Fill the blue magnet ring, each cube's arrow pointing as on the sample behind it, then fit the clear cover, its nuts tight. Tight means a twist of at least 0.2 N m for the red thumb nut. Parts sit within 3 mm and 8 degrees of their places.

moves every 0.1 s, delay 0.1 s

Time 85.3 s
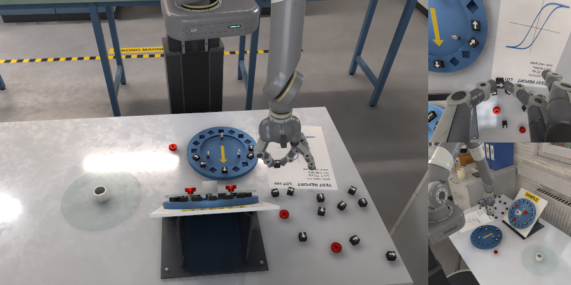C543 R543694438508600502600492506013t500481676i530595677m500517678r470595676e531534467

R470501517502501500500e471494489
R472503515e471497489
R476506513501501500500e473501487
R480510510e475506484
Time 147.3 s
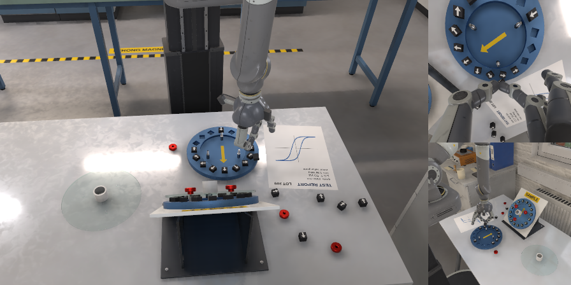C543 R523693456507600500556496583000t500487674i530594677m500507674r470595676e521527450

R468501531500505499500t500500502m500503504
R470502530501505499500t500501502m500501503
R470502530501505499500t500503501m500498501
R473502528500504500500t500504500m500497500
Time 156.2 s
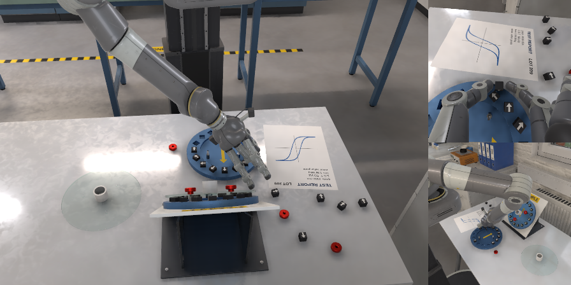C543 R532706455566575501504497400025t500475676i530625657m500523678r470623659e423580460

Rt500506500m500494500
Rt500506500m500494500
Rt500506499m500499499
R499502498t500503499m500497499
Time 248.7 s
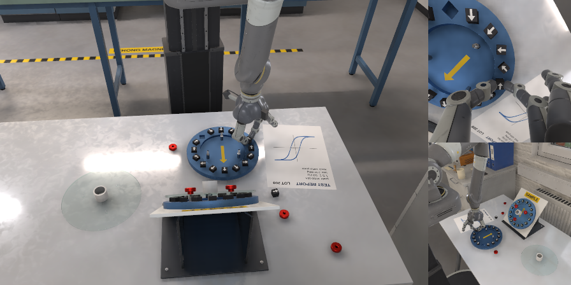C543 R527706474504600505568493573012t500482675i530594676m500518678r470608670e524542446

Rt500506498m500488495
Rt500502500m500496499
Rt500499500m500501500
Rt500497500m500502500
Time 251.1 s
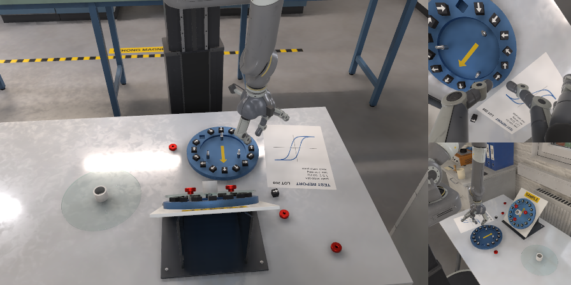C543 R530695464504600503575495566028t500473676i530624657m500524678r470624657e524530450

R513501458499513501500
R513501459499513501500
R513501461499513501500
R513501463499512501500
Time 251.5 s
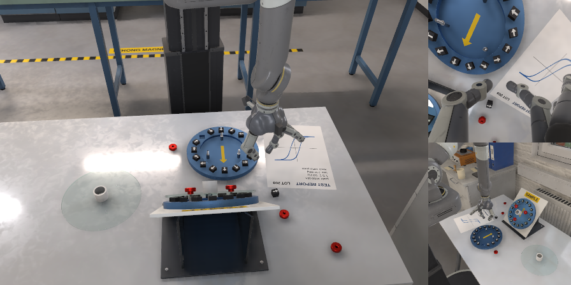C543 R536696445503600502587497549028t500473676i530624657m500524678r470624657e527530452

R512500465498510501500e516507506
R511501468498509501500e516509506
R509505471499508500500e512513502
R507509474499506500500e509516499
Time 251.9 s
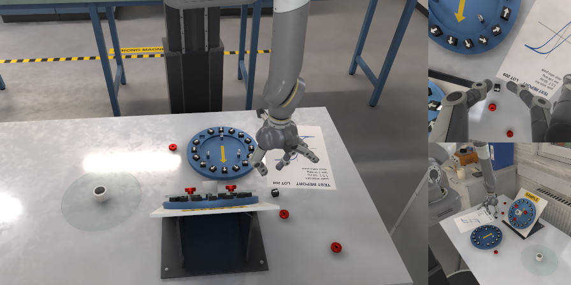C543 R541696430501600500594499534028t500473676i530624657m500524678r470624657e533533454

R504514482499505500500
R502518490499504500500
R501519496499502500500
R500517499499501500500
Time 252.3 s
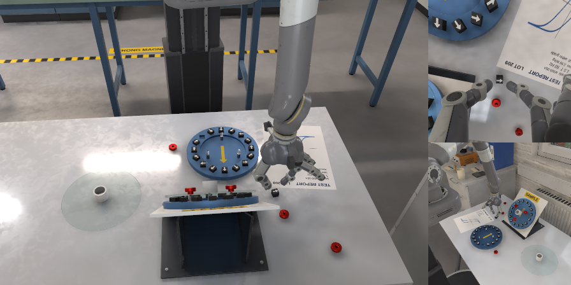C543 R544702422501600499596499526028t500473676i530624657m500524678r470624657e536541453

R500513501
R500510501
R500506500
hold
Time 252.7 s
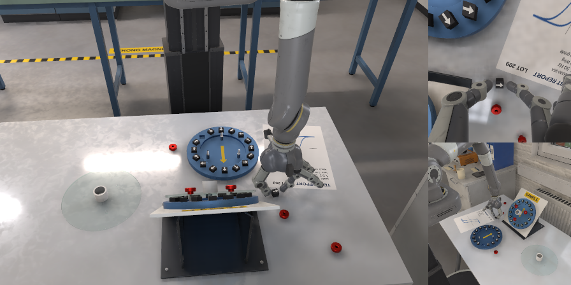C543 R544708422501600499597499525028t500473676i530624657m500524678r470624657e537547451

hold
hold
Rt500506500m500495500
R500500500
Rm500495500
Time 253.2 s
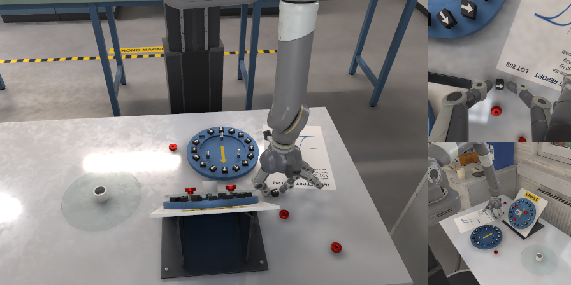C543 R544709422501600498597499525026t500474676i530624657m500524678r470624657e537548451

Rt500506500m500495500
Rt500506500m500495500
Rt500503500m500495500
Rt500503499i500499501m500495498r500499501
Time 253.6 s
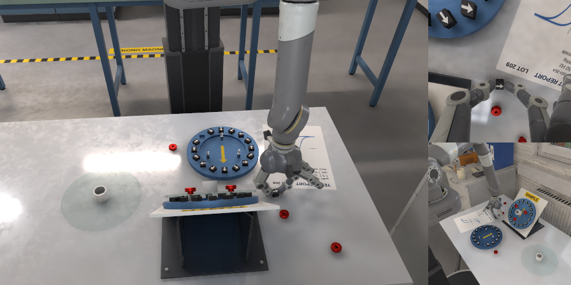C543 R544709422501600498597499525015t500481677i530624657m500519679r470624657e537548451

Rt500506497i500493506m500489495r500495504
Rt500510495m500485493r500493506
Ri500492506r500492506
Rt500510496i500492506m500485494r500492506
R500494500i500492506r500492506
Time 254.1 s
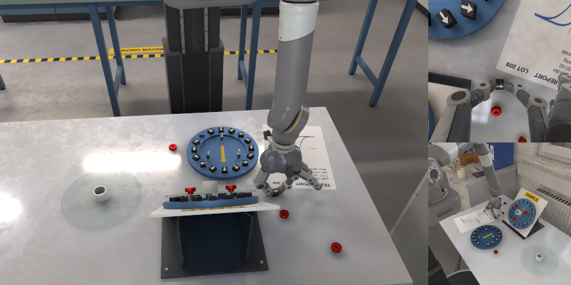C543 R544709422501600498597499525013t500481676i530618663m500517678r470618662e537548451

R500485500i500492505r500492505
R500476501i500492505r500492505
R500470501500501500500i500492505r500492505
R493472508501502500500i500492505r500492505
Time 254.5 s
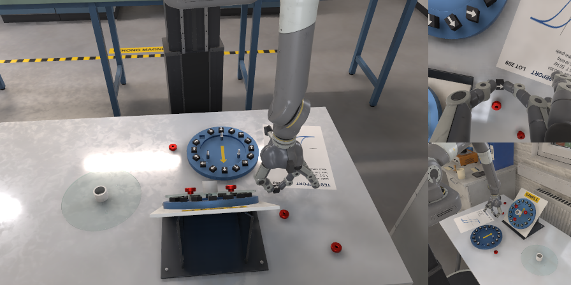C543 R544703422501600498597499525013t500482675i530608669m500517678r470609668e536542452

R482480520501503500500i500492505r500492504
R472488530501503499500i500494503r500492504
R468493535501503499500r500493504
R466498537502503499500
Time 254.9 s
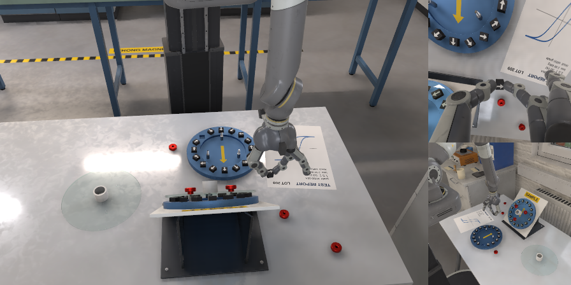C543 R537694430502600499598498522013t500482675i530599675m500517678r470599674e529530453

R466501536502504500500i500498501
R466501535501504500500
R468501536501504499500
R468501537502504499500e452503486
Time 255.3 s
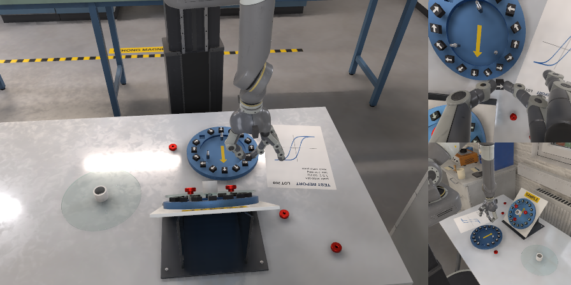C543 R522693445502600500599498516012t500482675i530597676m500517678r470595676e514527447

R466501536502504499500e450506488
R465500534502504499500e451507491
R468500532501503499500e454507494
R471500529501503499500e459508496
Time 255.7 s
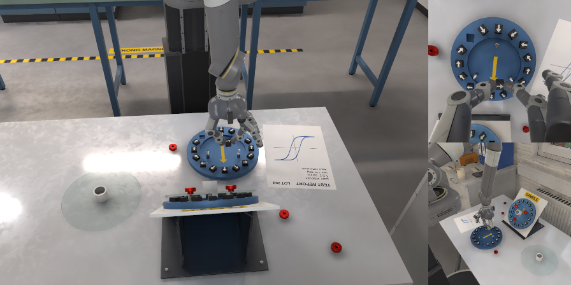C543 R507694461504600502599496510012t500482675i530596676m500517678r470595677e493529442

R474501527501503500500e463509498
R477502525501503500500
R478503523501502500500
R480505519
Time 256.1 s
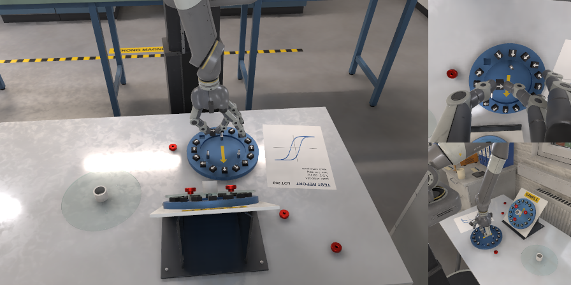C543 R496694473505600503600495506012t500482675i530596676m500517678r470595677e475534441

R484509516501501500500
R489512512
R494515507500501500500
R497516503
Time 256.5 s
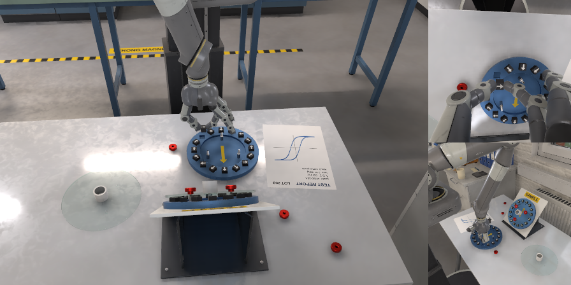C543 R489698481505600504600495504012t500482675i530596676m500517678r470595677e466540441

R499514502
R500510502
hold
hold
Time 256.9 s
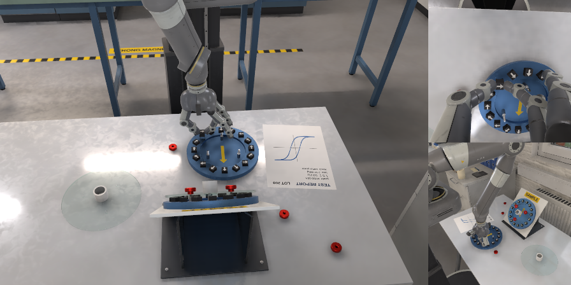C543 R488704482505600503600495504012t500482675i530596676m500517678r470595677e464548439

hold
hold
R501501500500500499500
R501503500500500498500
R500504499
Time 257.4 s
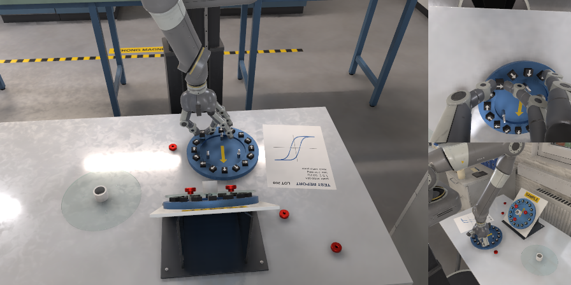C543 R488704482506600503600494504012t500482675i530596676m500517678r470595677e464548439

R499503499500501499500e490504502
hold
R499501499
R499501498
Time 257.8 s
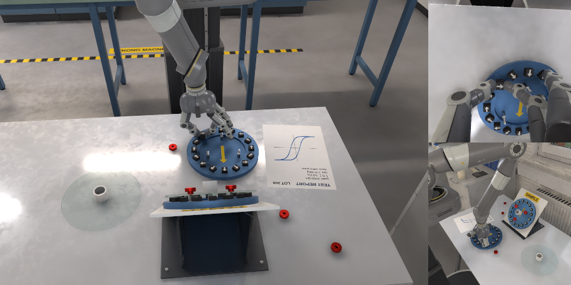C543 R488705481508600503600492503012t500482675i530596676m500517678r470595677e460549440

R499501498499500501500
R499501499498500502500
R500501500497500503500
hold
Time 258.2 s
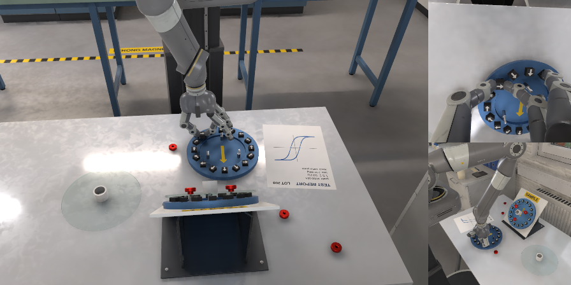C543 R488705481506600502600494503012t500482675i530596676m500517678r470595677e461550440

hold
hold
Rt500507498m500489496
Rt500502499m500496499
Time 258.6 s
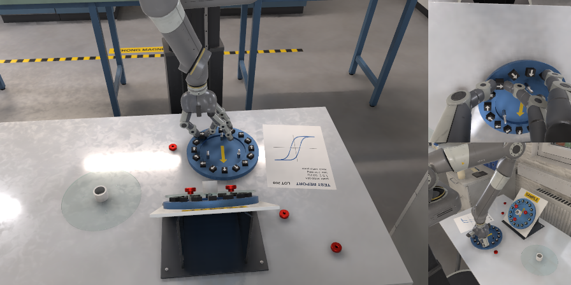C543 R488706481505600500600495503012t500482675i530596676m500517678r470595677e463550439

Rt500499500m500501500
Rt500498500m500502500
Rt500497500m500503500
Rt500496500m500503500
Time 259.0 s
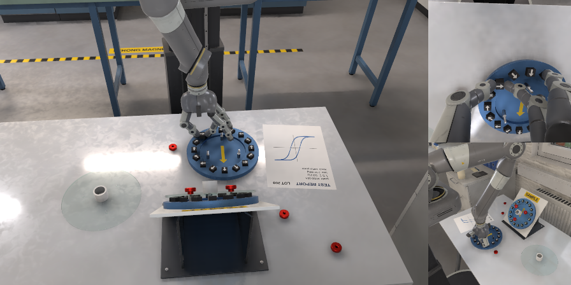C543 R488706481505600500600495503016t500480676i530596676m500519678r470595677e463550439

Rt500496500
Rt500496500
hold
hold
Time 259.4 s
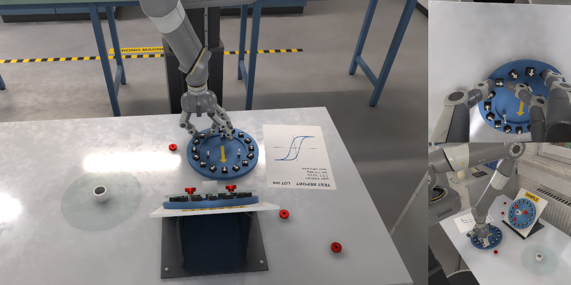C543 R488706481505600500600495503022t500477675i530596676m500522678r470595677e463550439

Rt500498500
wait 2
R500491500
R499481499
R493477493500505500500i500513493r500513493
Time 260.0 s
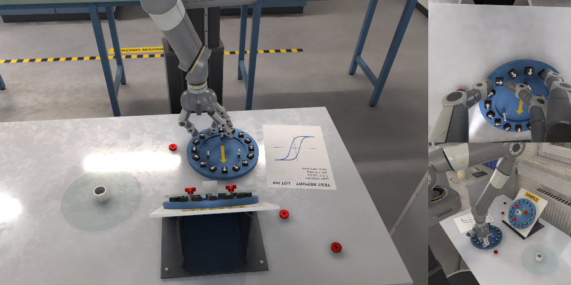C543 R488703481505600500600495503024t500475675i530596676m500522678r470595677e463549439

R484479487500510500500i500520488r500517491
R476487481501514500500i500520487r500517490e473476515
R471495479501516500500i500514490r500515489e471484515
R471499478501516500500i500511491r500512491e475488514
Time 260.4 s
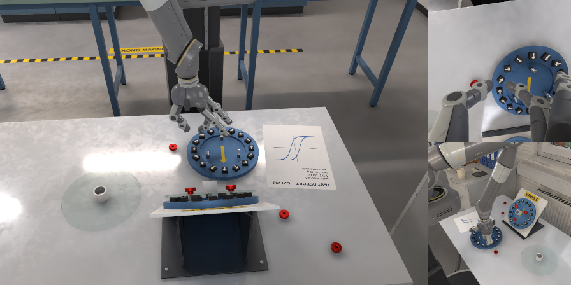C543 R480695475504600500599496486024t500475675i530615665m500522678r470611668e457536444

R472499479501516500500i500508494m500501500r500511491
R474497479500517500500
R474497479500517501500
R475499481501517501500i500501499r500504496
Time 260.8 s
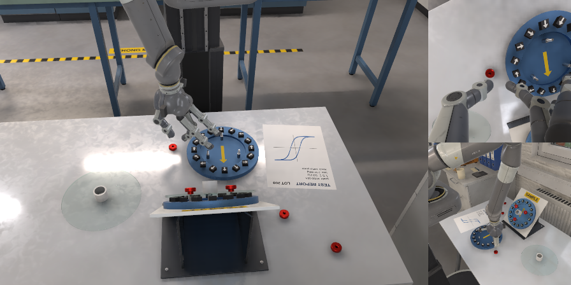C543 R468695466504600500592496462025t500475675i530624657m500523678r470621660e446531450

R476500481500517500500
R477499481500516500500r500505496
R478499482501516501500
R479499483501517501500
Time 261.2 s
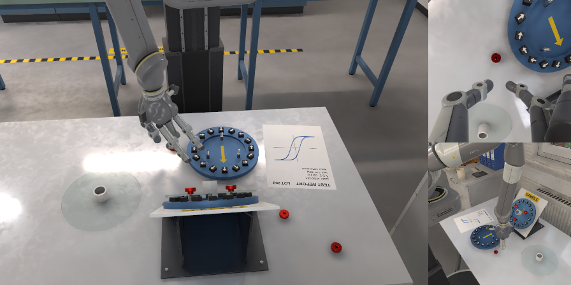C543 R458694457504600500580497440025t500475675i530625657m500523678r470623659e442529454

R478499484500517501500r500501499
R477498484500517501500
R478498482500516501500
R479498481500516501500
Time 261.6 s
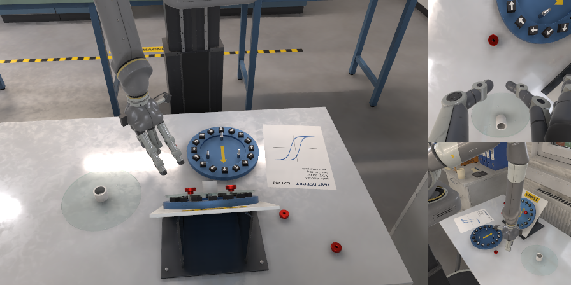C543 R448694450502600500561498421025t500475675i530625657m500523678r470625657e442528455

R479498482501517501500
R477498482501517501500
R476498481500516501500
R476498479500516501500
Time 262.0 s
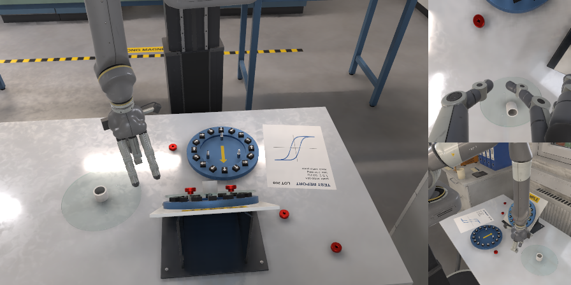C543 R439693441501600500539500408025t500475675i530625657m500523678r470625657e445528453

R475498478500517501500e516506490
R476498476500517501500e518508488
R477499476500516501500e516510488
R477499478500514501500e514512490
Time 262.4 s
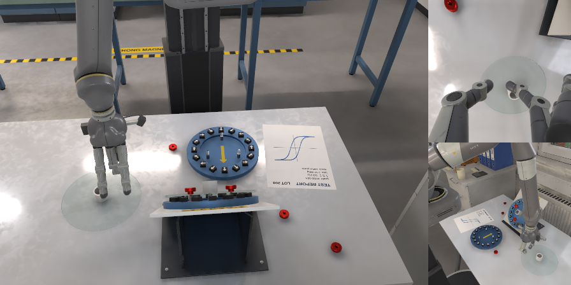C543 R428692431500600500514500401025t500475675i530625657m500523678r470625657e451530449

R477500480500513501500e511513492
R479500481501511501500e508513493
R482500483500509501500e505512493
R485503486500506501500e502512495
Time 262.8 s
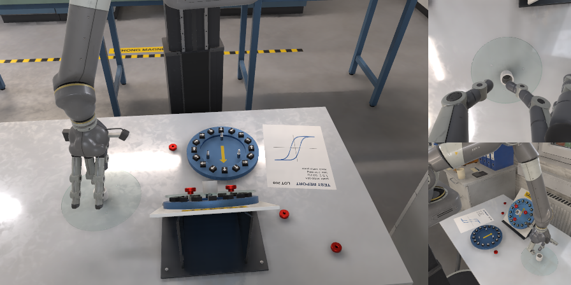C543 R419692422499600501495501400025t500475675i530625657m500523678r470625657e456536445

R488506489500503501500e499513496
R493509495e498511498
R498509498e497508499
R500506500e498504500
